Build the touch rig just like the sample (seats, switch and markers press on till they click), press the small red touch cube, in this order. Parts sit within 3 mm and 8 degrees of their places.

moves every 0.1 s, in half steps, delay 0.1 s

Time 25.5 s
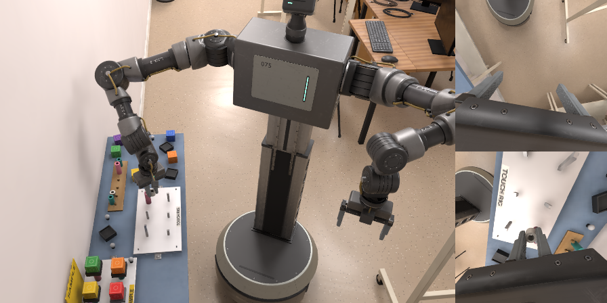C545 R432819513500600500420500440020e404713550 L599753427500600500593500463110e653662446

R556524454
R537526470
R522526485
R508522494
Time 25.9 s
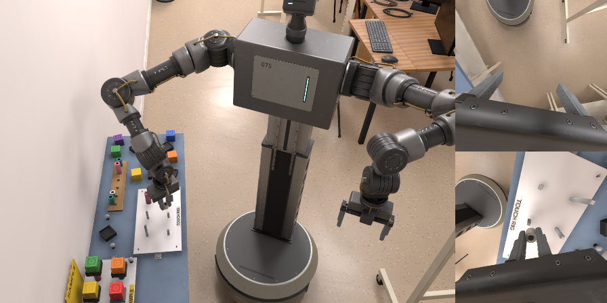C545 R446825501500600500420500440020e411719536 L600753427500600500593500463110e653662446

R502518499
R498510501
R500504500
hold
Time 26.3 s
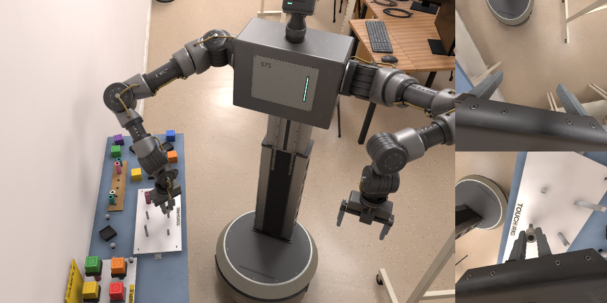C545 R447829501500600500420500440020e413721535 L599753427500600500593500463110e653662446

hold
hold
R499506503
R499512503
R501512502
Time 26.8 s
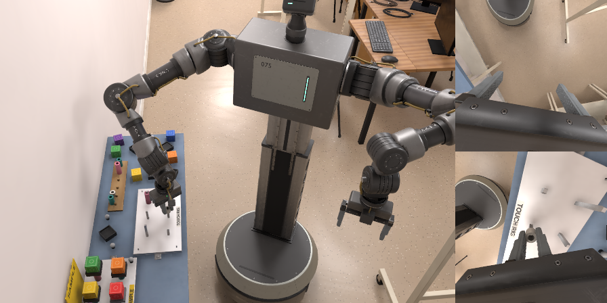C545 R447829501500600500420500440020e413722535 L599753427500600500593500463110e653662446

R501510502
R500512500
R500516500
R500526500
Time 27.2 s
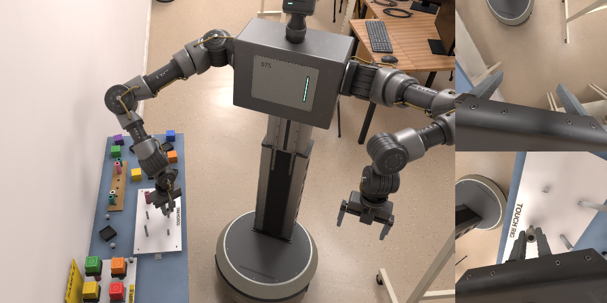C545 R447832501500600500420500440020e413723535 L599753427500600500593500463110e653662446

R500534500
R500530500
R500518500500500500500
hold
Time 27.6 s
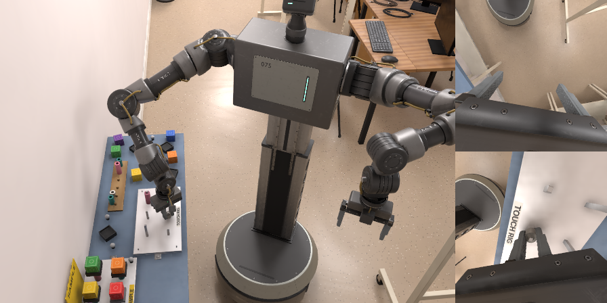C545 R447838501500600500420500440020e415727534 L599753427500600500593500463110e653662446

hold
hold
R501502502500500500514
hold
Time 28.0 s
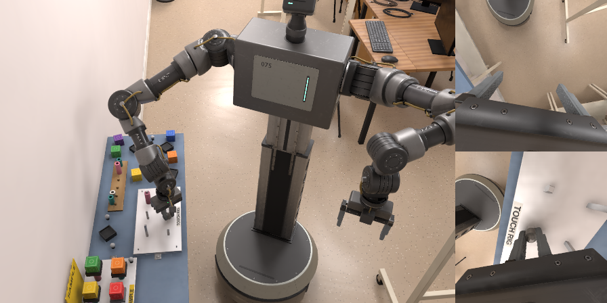C545 R447839501500600500420500440020e415728534 L600753427500600500593500463110e653662446

hold
hold
R500496500
R500482500
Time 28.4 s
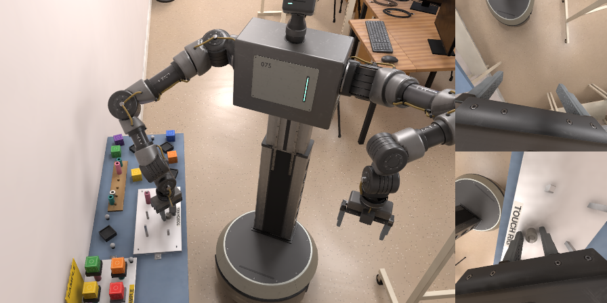C545 R447839501500600500420500440034e415728534 L599753427500600500593500463110e653662446

R496464502
R492446517500504500500
R485436535502510499500
R477442559502516499500
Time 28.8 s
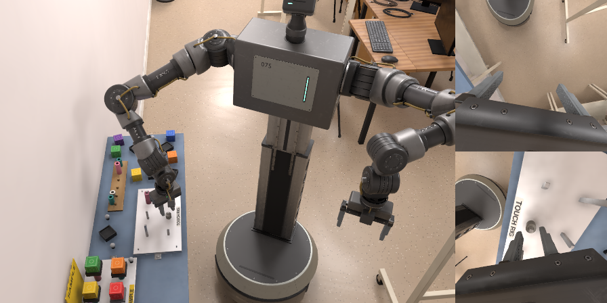C545 R446830503500600500419500441034e413724536 L600753427500600500593500463110e653662446

R468454579500520500528
R463466592500522500500
R463472592500522500500
R463478596500524500500e475468599
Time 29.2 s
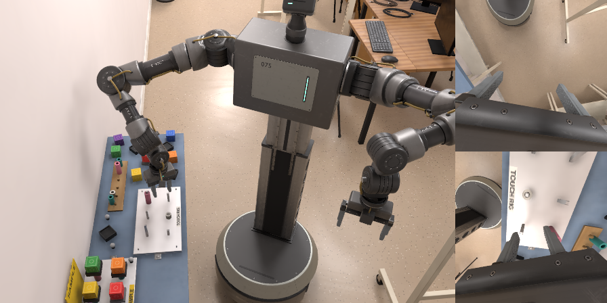C545 R440821520500600500411500454057e405716552 L599753427500600500593500463110e653662446

R462484595500524500500
R462486595502524499500
R462490595502524499500
R462492595500524500500
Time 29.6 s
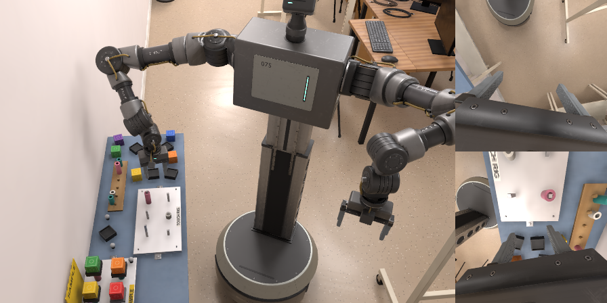C545 R432817540500600500405500470062e401710574 L599753427500600500593500463110e653662446

R461496597500524500500
R461498597500524500500
R463502596500524500500
R462506595500524500500
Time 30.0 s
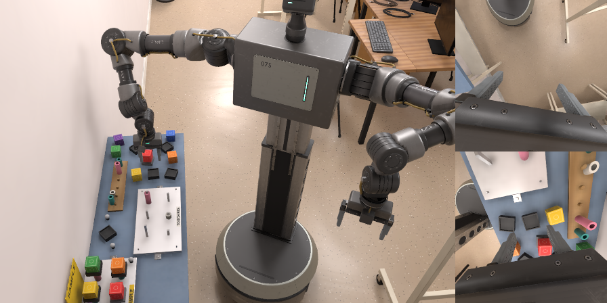C545 R423817560500600500401500487062e402704596 L599753427500600500593500463110e653662446

R463510592500522500500
R469516576500518500500
R475522560500516500500
R486526533
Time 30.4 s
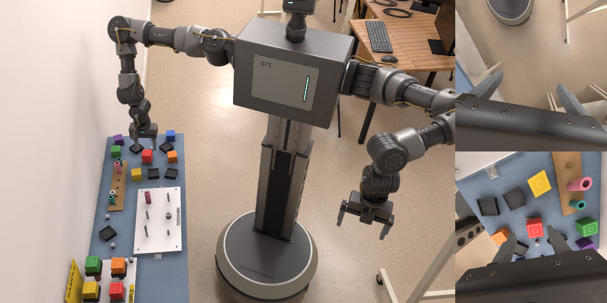C545 R416820577500600500400500502062e406698610 L600753427500600500593500463110e653662446

R495526513
R499520503
R498510501
R500504500
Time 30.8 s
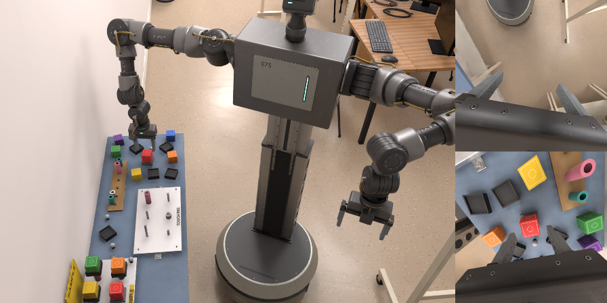C545 R415824581500600500400500505062e406699610 L599753427500600500593500463110e653662446

R503502501500502500500
hold
hold
hold
R502510499
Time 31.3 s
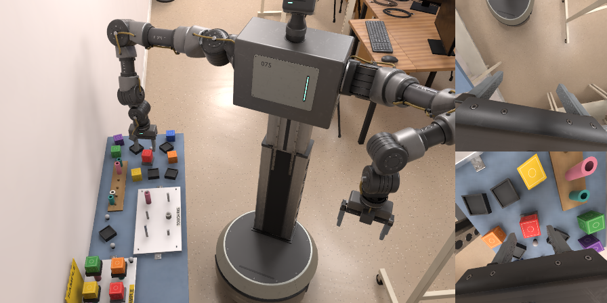C545 R415825581500600500400500506062e406700609 L599753427500600500593500463110e653662446

R504526498
R502548499
R499562498
R500560500
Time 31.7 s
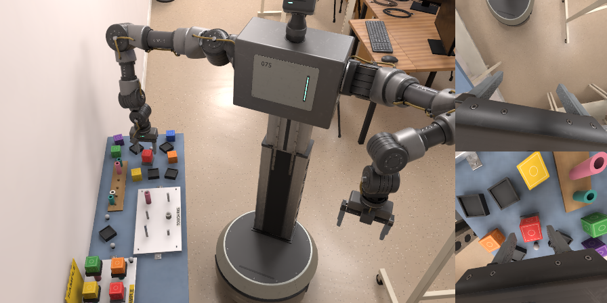C545 R416830580500600500400500506062e404703605 L600753427500600500593500463110e653662446

R502548499
R503534501
R501522502
R500510500
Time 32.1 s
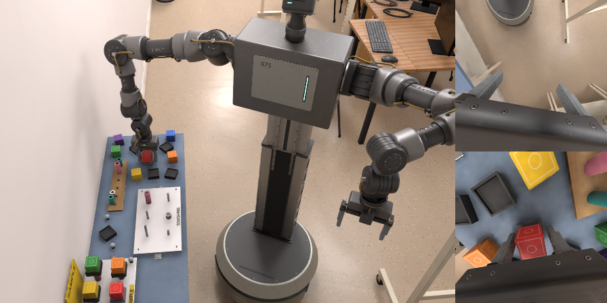C545 R416841580501600500400501506062e403711597 L599753427500600500593500463110e653662446

hold
hold
R500500500500500500460
R500500500500500500460
R500500500500500500460
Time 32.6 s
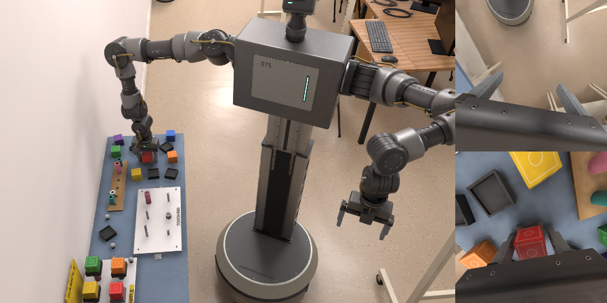C545 R416842580500600500400500506062e403712596 L599753427500600500593500463110e653662446

R500498500500500500460
R500498500500500500490
R500500500500500500490
R502490499500500500490
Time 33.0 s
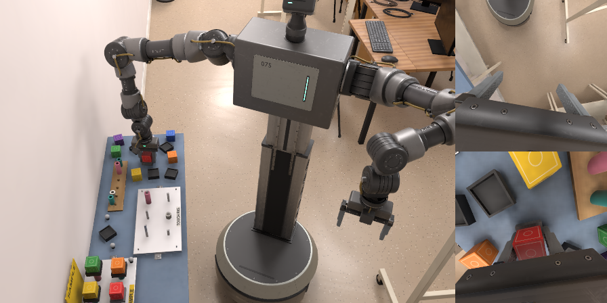C545 R416842580500600500400500506047e403712596 L599753427500600500593500463110e653662446

R503472497
R507456481
R517448457500498500500
R526448433500496500500
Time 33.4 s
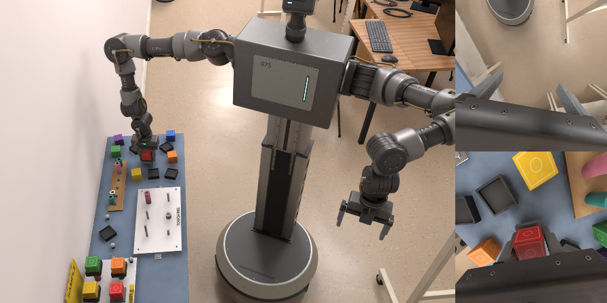C545 R416837579500600500400500506047e403709599 L599753427500600500593500463110e653662446

R534456416500494500500
R538466405500494500500
R541474402500494500500
R540478400500494500500
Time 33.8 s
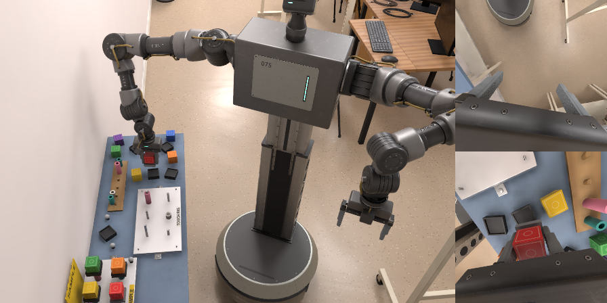C545 R423828563500600500400500502047e402708595 L600753427500600500593500463110e653662446

R540482400500494500500
R540486400500494500500
R541490402503494501500
R540492400503494501500
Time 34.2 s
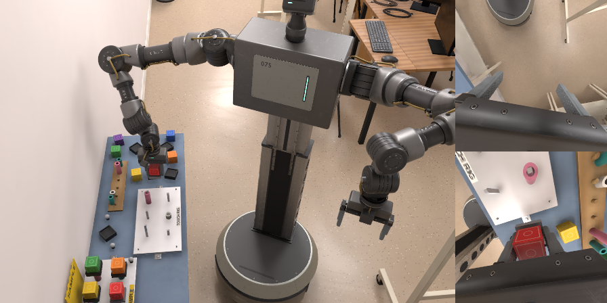C545 R431824542500600499400500498047e401713578 L599753427500600500593500463110e653662446

R542494399500494500500
R542496399500494500500
R541500402500494500500
R538502405500494500500
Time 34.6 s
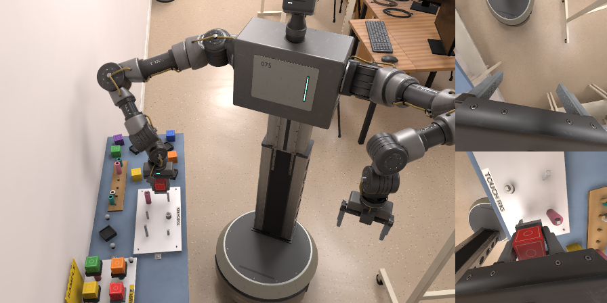C545 R440823521500600500400500493047e404718556 L599753427500600500593500463110e653662446

R533508419498494501500
R525514440
R516522462
R508524483
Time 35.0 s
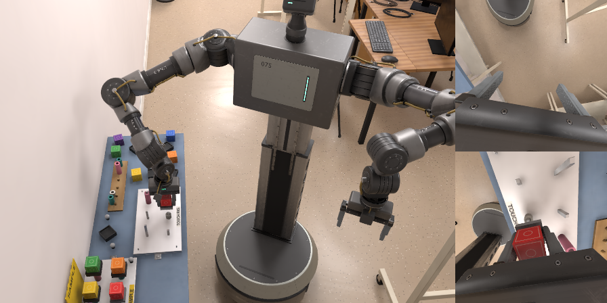C545 R447824503500600500401500489047e411721540 L600753427500600500593500463110e653662446

R502520495
R500512500500498500500
R500506500
hold
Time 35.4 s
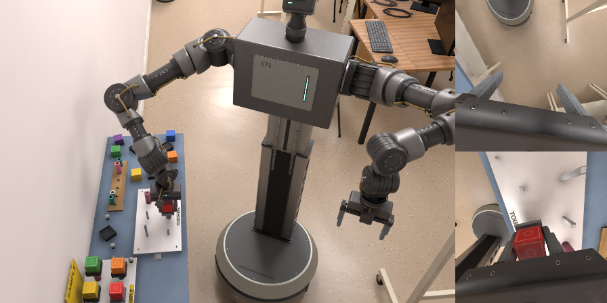C545 R448829501500600500401500489047e413724537 L599753427500600500593500463110e653662446

R500502500
hold
hold
hold
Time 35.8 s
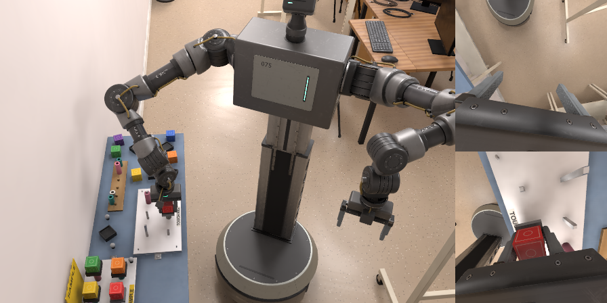C545 R448829501500600500401500489047e413725537 L600753427500600500593500463110e653662446

R499504503
R497508503501502497500
R496510502
R498510501
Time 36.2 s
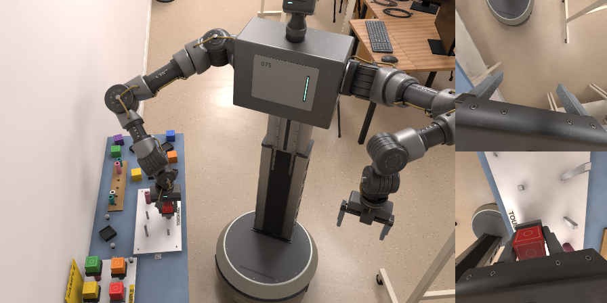C545 R447830501501600500401501490047e413725537 L600753427500600500593500463110e653662446

R500512500
R500512500
R501514502
R501514502
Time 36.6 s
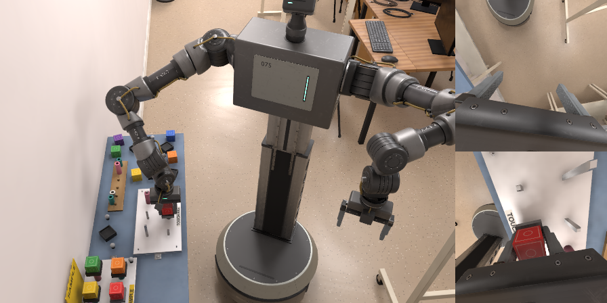C545 R447833501501600500401501490047e413726537 L600753427500600500593500463110e653662446

R499510503
R499508503500500500500
hold
hold
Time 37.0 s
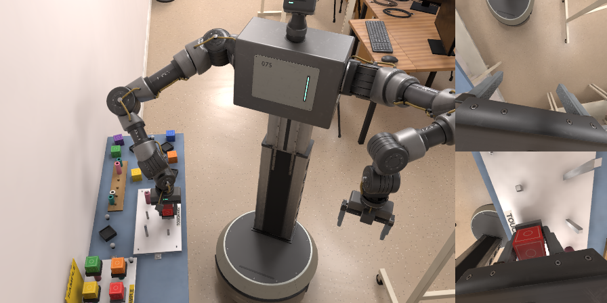C545 R447834501500600500401500490047e414727537 L600753427500600500593500463110e653662446

R499504503
R501500502500500500515
R501500502500500500513
hold
hold
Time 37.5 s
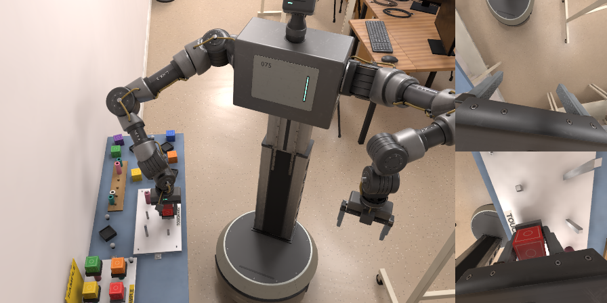C545 R447834501500600500401500490051e414727537 L599753427500600500593500463110e653662446

R500496500
R499480498
R499462498
R500440500e484456499
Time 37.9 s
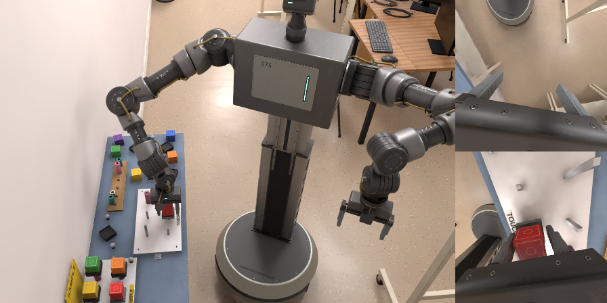C545 R447832501500600500401500490060e413726537 L599753427500600500593500463110e653662446

R498422501e481448502
R488412503e477444513
R473418508
R442446518
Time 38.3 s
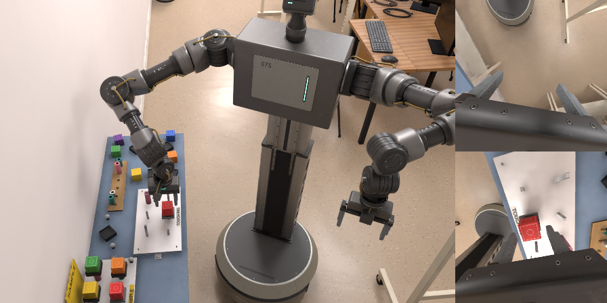C545 R446817501500600500401500490060e409717539 L599753427500600500593500463110e653662446

R415476526502500499476
R402496530
R398504532500498500500
R400510531
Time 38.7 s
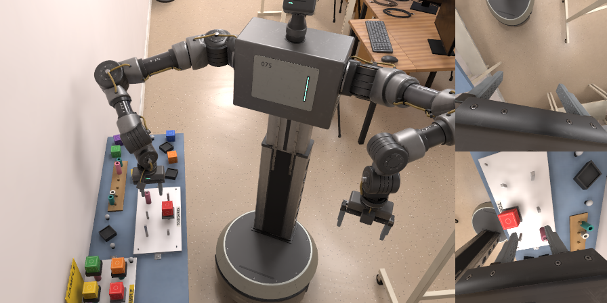C545 R431810506501600501401501490047e404710551 L600753427500600500593500463110e653662446

R402512530
R402518530
R403522529e496498528
R407530528e498500514
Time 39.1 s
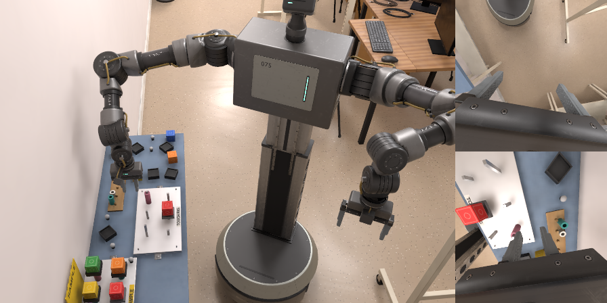C545 R410813512501600500401501489036e401709562 L600753427500600500593500463110e653662446

R409536527
R429540522
R449540515
R475538507
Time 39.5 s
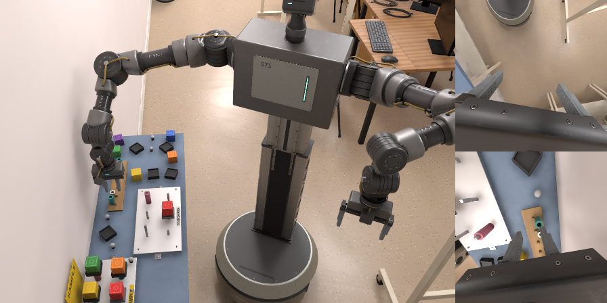C545 R392820518501600500401501489036e401710563 L599753427500600500593500463110e653662446

R490530502
R498520501
R500512500
hold
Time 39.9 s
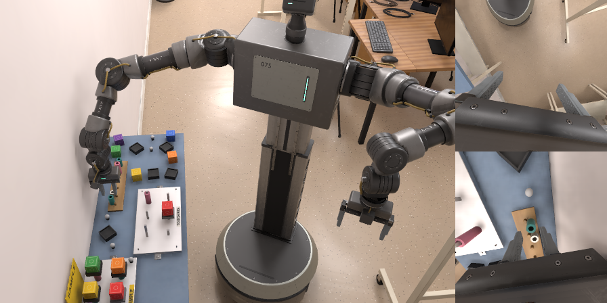C545 R388826519501600500401501489036e402714561 L599753427500600500593500463110e653662446

hold
hold
R502510499498498501500
R501524497
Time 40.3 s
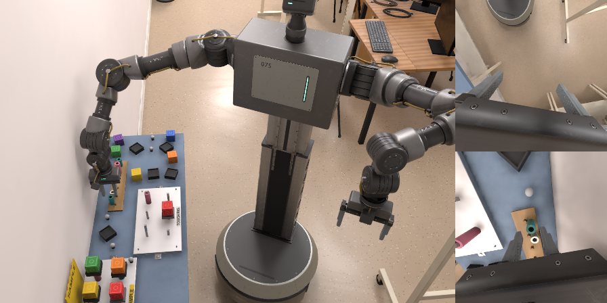C545 R388827519500600500401500489036e403715561 L599753427500600500593500463110e653662446

R501538497498498501500
R500546500
R500538500
R500522500
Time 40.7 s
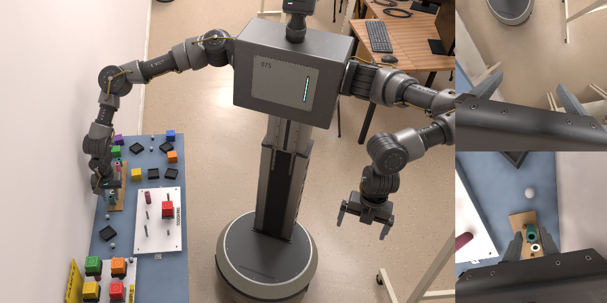C545 R388835519500600499401500487036e404719558 L599753427500600500593500463110e653662446

R501510502
hold
hold
R500498500500500500464
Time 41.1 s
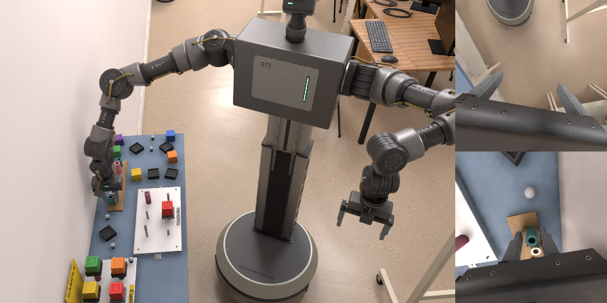C545 R389837519500600499401500487036e405722557 L599753427500600500593500463110e653662446

hold
hold
hold
R500500500
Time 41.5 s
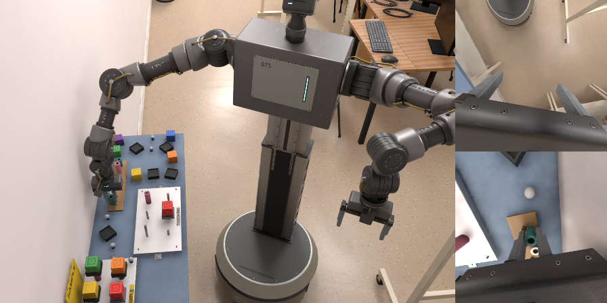C545 R388837519500600499401500487021e405722557 L599753427500600500593500463110e653662446

hold
R500498500
R500482500
R502464499
R513444494
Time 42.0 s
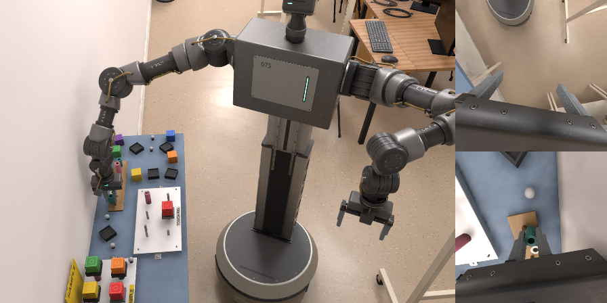C545 R388835518500600499401500487020e405721558 L599753427500600500593500463110e653662446

R529432487
R551436477
R572448465
R583462460
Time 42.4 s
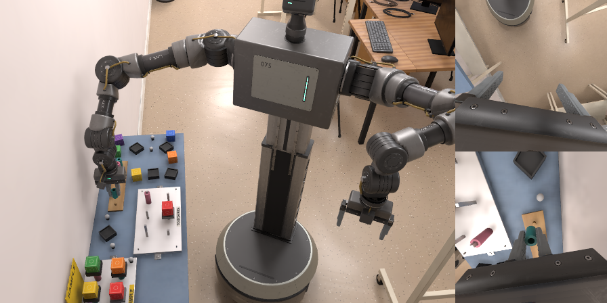C545 R396822515500600499401499487020e402713562 L599753427500600500593500463110e653662446

R587470455e505490463
R590480456
R589486454
R579496461
